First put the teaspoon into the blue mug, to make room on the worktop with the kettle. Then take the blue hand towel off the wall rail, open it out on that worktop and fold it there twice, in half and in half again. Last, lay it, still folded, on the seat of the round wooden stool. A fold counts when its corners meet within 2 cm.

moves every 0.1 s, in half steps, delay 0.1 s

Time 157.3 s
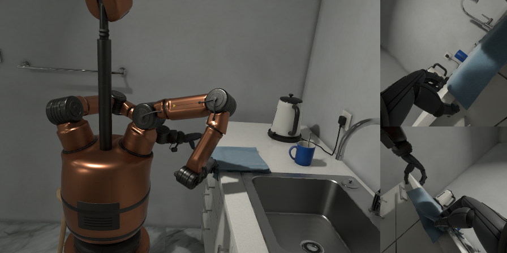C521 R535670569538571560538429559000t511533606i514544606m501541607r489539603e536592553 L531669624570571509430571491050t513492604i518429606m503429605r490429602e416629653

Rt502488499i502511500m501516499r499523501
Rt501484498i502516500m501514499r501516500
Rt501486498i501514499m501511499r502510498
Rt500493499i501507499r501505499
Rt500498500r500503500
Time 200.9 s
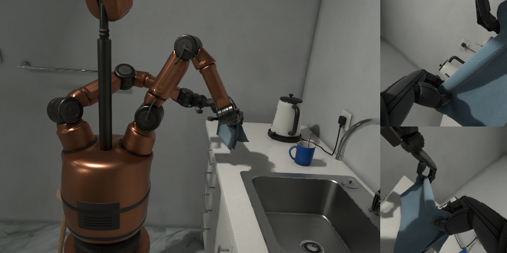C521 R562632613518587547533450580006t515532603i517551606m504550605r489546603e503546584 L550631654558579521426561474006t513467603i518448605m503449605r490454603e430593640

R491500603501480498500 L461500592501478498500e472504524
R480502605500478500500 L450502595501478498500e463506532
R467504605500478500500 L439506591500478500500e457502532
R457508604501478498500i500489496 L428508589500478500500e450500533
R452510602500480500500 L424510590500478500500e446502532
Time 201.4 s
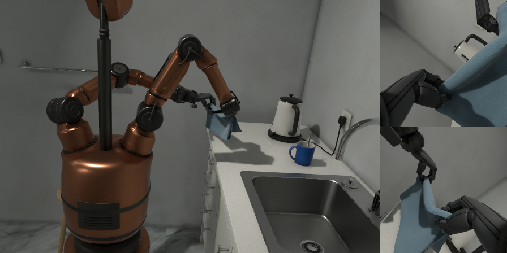C521 R556633639510587549517450585006t516532603i517551606m504550605r489546603e503547587 L537632677553579531432562460006t513467603i518448605m503449605r490454603e422593646

R448510605500478500500 L422510589500478500500e445502530
R445514602500478500500 L418514584499478502500e446502528
R442516594501478498500 L414518576502478501500
R434520585501478498500 L407524565502478501500
R428524579500478500500 L402526555500478500500
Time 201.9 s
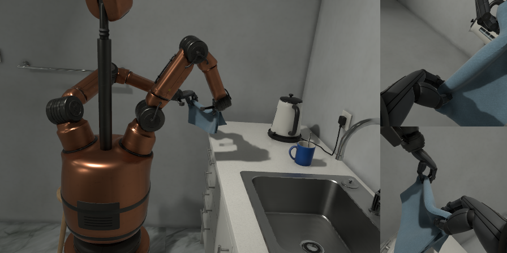C521 R540637666500587550499450587006t516532603i518551606m504550605r489546603e507549592 L514637700546578542442562447006t512467603i518449605m503449605r490454603e406594654

R421530570500478500500 L399530545500478500500
R416534564502478501500 L395534540500478500500e430510518
R414536559502478501500t498513495e532530530 L393536534500476500500e429514515
R412536558500478500500 L391538534500476500500e431510510
R414536559500478500500 L393536534500478500500e434510507
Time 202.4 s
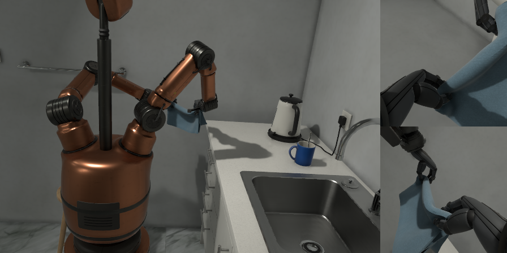C521 R517646684489587549481450585005t517532603i518551606m504550605r489546603e515556600 L485646711536578551455562436006t512467603i518449605m503449605r490453603e387596659

R411536560500476500500 L391536534500478500500e435512505
R411536554500476500500 L391540527499478502500e438514502
R411536549501478498500 L393538522499478502500e435516498
R407538542501480498500r500499500 L391538515500478500500
R403538536500480500500 L389540508500478500500
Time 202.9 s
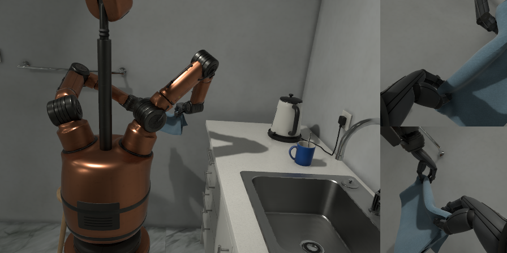C521 R492657699480587545463450579005t517533603i518551606m504550605r489546603e521567614 L454656719524579557468562428006t512467603i518449605m503449605r490453603e369600660

R399540528500480500500 L387542501500478500500
R399542522502480501500 L390540493500480500500e437514486
R399542517500480500500 L389540489500480500500e436518484
R397542517500480500500 L388542488500480500500e433522481
R395540516500480500500 L388542488500480500500
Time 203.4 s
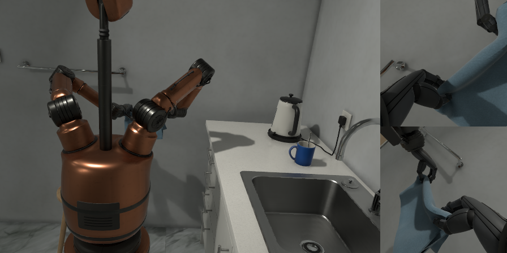C521 R461670706470587540448450569005t518533603i518551606m504550605r489545603e518582636 L420669717512578561485562423006t511467603i518449605m503449605r490453603e348605655

R395542514500480500500 L389542489500480500500
R400542514500480500500t497513495 L391542489500480500500
R400540514500482500500 L393542486500482500500e443522469
R401538510500484500500 L397540485500484500500e445520468
R405536505500486500500 L400538484500484500500e450516468
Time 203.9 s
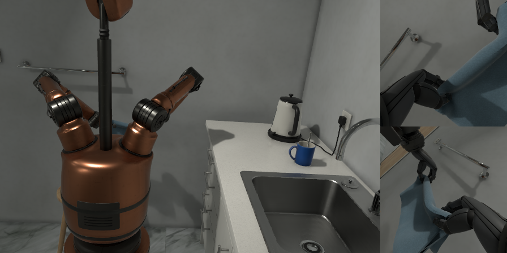C521 R435680709464587534437450560005t518533603i518551606m504550605r489545603e509593649 L393680714502579562497562422006t511467603i518449605m503449605r490453603e336609649

R411534501502488501500 L407534482500486500500e454514467
R413536495502488501500 L410534479500488500500e457514466
R413534493500490500500 L412534480500490500500e458514464
R414532491500492500500 L414534480500490500500
R414532491500492500500 L414534478500490500500
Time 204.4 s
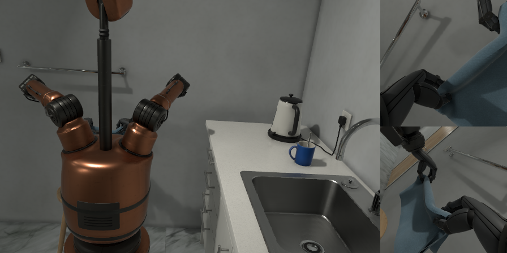C521 R408691708460587530431450552005t518533603i518551606m504549605r489545603e489606662 L365691708495579562507562422006t511467603i518449605m503449605r490453603e321614637

R416534492500490500500 L416532479500492500500
R416534492500490500500 L414532478500492500500
R414532491500492500500 L414534478500490500500
R414532491500492500500 L414534478500490500500
R420530493501492498500 L420532480500490500500e474516465
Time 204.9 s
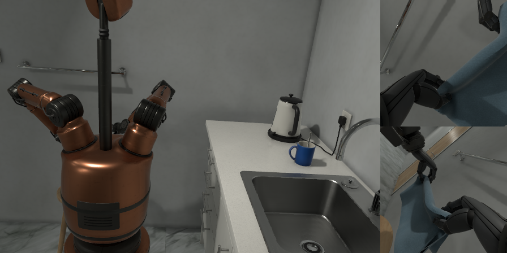C521 R387700706458587527427450547005t518533603i518551606m504549605r489545603e475615666 L344699702490579561513562422006t511467603i518449605m503449605r490453603e315616630

R451518495503494499500 L451518487
Ri499489496
L500498500
hold
hold
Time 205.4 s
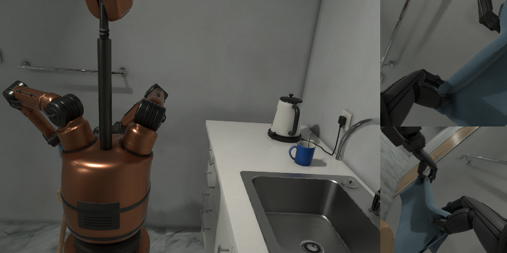C521 R378703705457587526425450544005t518533603i518551606m504549605r489545603e466620666 L335703700488579561515562423006t511467603i518449605m503449605r490453603e312618625

hold
hold
hold
hold
hold
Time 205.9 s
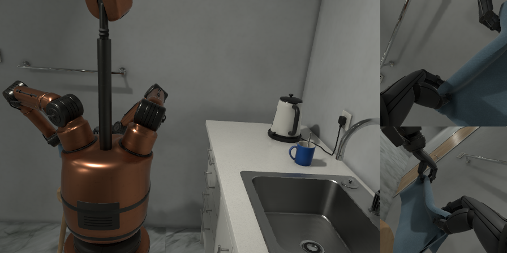C521 R378703705457587526425450544005t518533603i518551606m504549605r489545603e466620666 L335703700488579560515562423006t511467603i518449605m503449605r490453603e312618625

hold
hold
R500504500e504508499 L501506498e499506497
R500518500e504520499 L501518498e500520500
R503534499e500534500 L500534500e499534502
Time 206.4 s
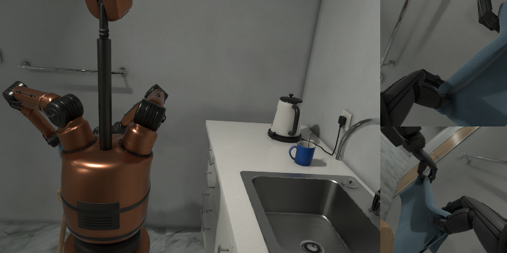C521 R378705705457587526425450544005t518533603i518551606m504549605r489545603e466623666 L335705700488579561515562423006t511467603i518449605m503449605r490453603e312620625

R503546499e500544500 L500546500e499544502
R500546500e500548500 L500546500e500548500
R500544500e500546500 L500544500e500546500
R500540500e500540500 L498540499e500540500
R500542500e500542500 L498540499e500542500
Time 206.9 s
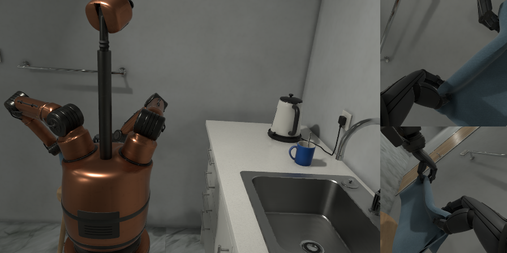C521 R378718705457587526425450544005t518533603i518551606m504549605r489545603e466635666 L335718700488579560515562423006t511467603i518449605m503449605r490453603e312633625

R500542500e500542500 L500542500e500544500
R502540501e502540501 L500540500e500542500
R503542499e500544500 L500542500e498544499
R501540498e500540500 L500540500e500542500
R500536500e500536500 L501536498e500536500
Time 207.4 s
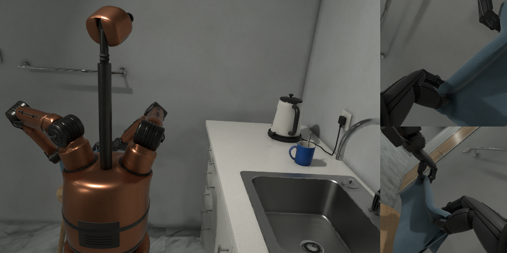C521 R378729705457587526425450544005t518533603i518551606m504549605r489545603e466644666 L335728700488579560516562423006t511467603i518449605m503449605r490453603e312643625

R500526500e502528501 L501524498e499526497
Re502516501 L500510500
R501500498
hold
hold
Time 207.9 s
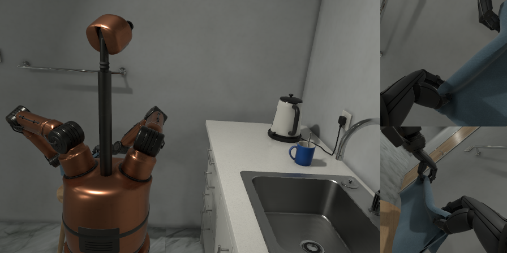C521 R378733705457587526425450544005t518533603i518551606m504549605r489545603e467650666 L335732700488579561515562423006t511467603i518449605m503449605r490453603e312648625

hold
hold
hold
R500500500
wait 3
R494520523 L492520523
R485542548497500501500 L486540546
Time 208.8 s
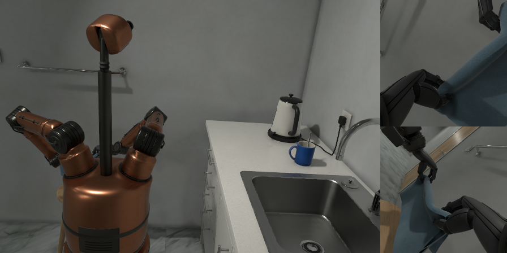C521 R378733705457587526425450544005t518533603i518551606m504549604r489545603e466653666 L334733701488579561515562423006t511467603i518449605m503449605r490453603e312650626

R486552552 L487548550
R488550547 L487546544
R491552537 L490546535
R495554528 L493548527
R497550514 L496546511
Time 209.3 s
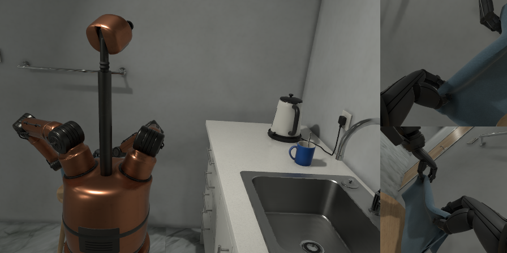C521 R374746717457587525425450544005t518533603i518551606m504549604r489545603e462671663 L331745712488579560515562423006t511467603i518449605m503449605r490453603e316660630

R499546497 L499546497
R501542485 L499542485
R502540475 L500538475
R503534467 L503534467
R505532461 L505532461
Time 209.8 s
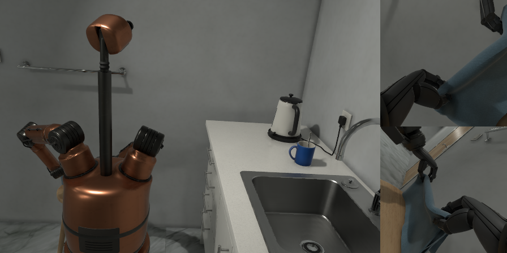C521 R374760715457587525425450544005t518533603i518551606m504549605r489545603e458682658 L331758710488579560516562423006t511467603i518449605m503449605r490453603e319672630

R505532461 L504532459
R504534459 L504534459
R504532459 L503532461
R504532459 L503532461
R503532461 L503532461e497528478
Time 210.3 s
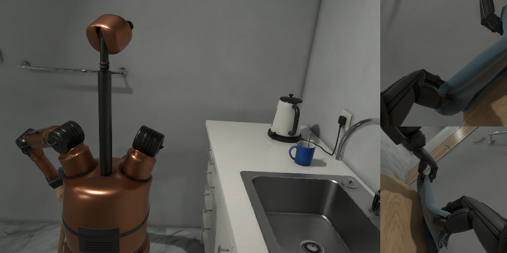C521 R375769704457587525426450544005t518533603i518551606m504549605r489545603e461688656 L332768699488579560516562423006t511468603i518449605m503449605r490453603e319679625

R504530463 L503530461e498528476
R504526463 L502528463
R504524465 L503524467
R503524467 L503524467
R502522469 L502522469
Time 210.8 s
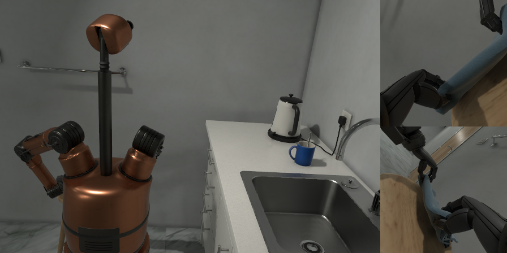C521 R376776695457587525426450544005t518533603i518551606m504549605r489545603e462693653 L333775690488579560516562423006t511468603i518449605m503449605r490453603e319685621

R502520469 L502518471
R503516473 L503516473i499510497
R503508486 L503510484
hold
R501502498 Lr500502499
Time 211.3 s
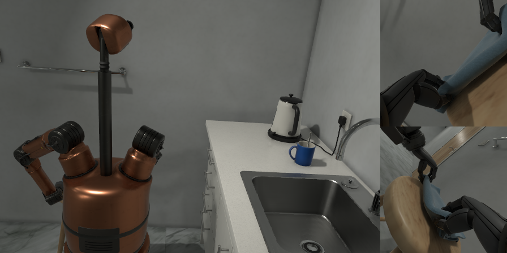C521 R377781688457587525426450544005t518533603i518551606m504549604r489545603e463696651 L334780683488579560516562423006t511468603i518450605m503449605r490453603e320689617

hold
hold
hold
R501498498t496511496i500490497m500497499r500501500 L499498497t503488496i499509497r500501499
Rt495503499i500496499m500501500r500505500 Lt503496498i500503498m500501499r500497500
R503496497t495494501i500502500m500505501r500510500 L499498496t502506501i500497500m500497500r500493499
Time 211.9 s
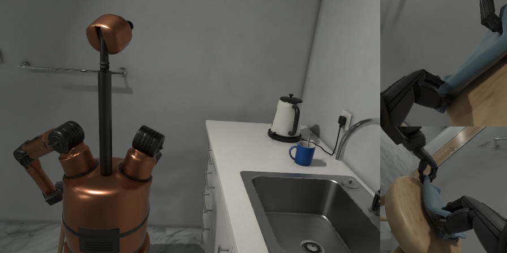C521 R377781688457587525426450544006t518532604i518551606m504550605r489546603e463696651 L334780683488579560516562423007t511469603i518450605m503449605r489452603e319689617

R504496495t495491501i500504500m500506501r501507499 L500496494t502509501i500494500m500495500r500493499
R506498496t495488500i500507499m500508500r500508499 L498496493t502511501i500492500m500493500r500492499
R505498498m500505500r500505500 L498498493t501510500i500493500r500494500
R506496496t498493500i500506500m500505500r500508500 L499498491i500495500m500495500r500494500
R506496494t500495500i500505500m500504500r500507500 L501498492t500505500i500496500m500495500r500494500
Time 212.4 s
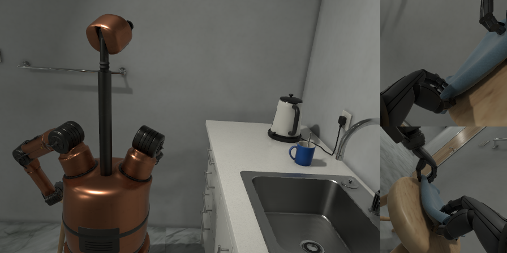C521 R379781686457587525425450544028t512519604i518559605m504559605r489558602e465695652 L333779681488579560516562423029t513482604i518440605m503441605r489441602e319688616

R506498494i500504500m500505500r500506500 L501498492i500496500m500496500r500495500
R506498494t501496500i500505500m500505500r500505500 L501498490t500504500i500495500m500495500r500494500
R507496492t500496500m500504500r500504500 L500498489
R509496493t500495500i500505500m500505500r500505500 L500498489t500505500i500495500m500495500r500495500
R509498493t500496500 L500498489
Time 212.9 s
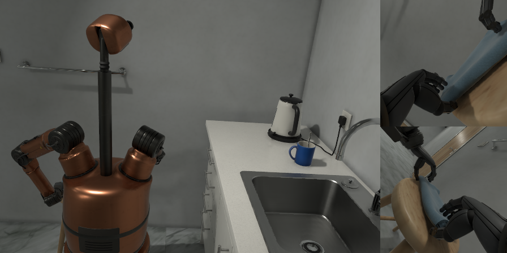C521 R381780685457587525426450544041t512513604i518566605m504566605r489566602e468695652 L334779678488579560516562423041t513487604i518434605m503434605r489433602e318688615

R509496493 L500496487
R508486494 L500486487
R508476494 L502476488
R510464495 L500464489
R510454497 L500454489498502499500
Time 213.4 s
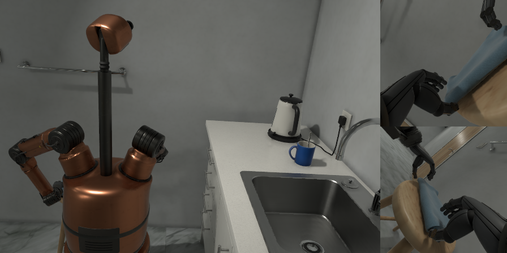C521 R383776683457587525426450544045t512510604i518568605m504568605r489569602e471692653 L334775675488579560516562423046t513490604i518431605m503432605r489431602e316686614

R509448505499502497500 L498448493494508500500
R508450513496504494500 L494446498489514500500
R507452524493504491500 L490446505485518501500
R505454529491504488500 L488448511479524499500
R506452532492506487500 L487446512477526498500
